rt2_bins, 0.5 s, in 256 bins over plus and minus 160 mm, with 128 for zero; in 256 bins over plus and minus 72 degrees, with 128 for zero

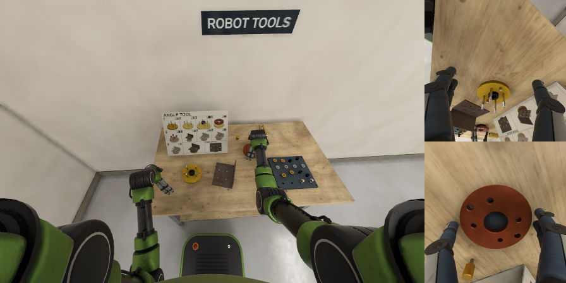R 679 -276 30, 0 0 -100, -93 37 0, 126, tips 0 -75 145, 12 74 147, -12 74 146. L 427 262 97, 13 -22 -97, 86 50 0, 126, tips 0 75 145, 12 -74 147, -12 -74 147. Base. Head 0 52. Camera 109 0 846, 62 0 -79, 0 -100 0

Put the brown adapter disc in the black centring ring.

0 128 128 128 128 128 128 24 128 136 128 128 121 128 128 120 128 128 128 128 128 128 128 0 128 128 128 128 128 128 128 128 128 128 128 128 128 128
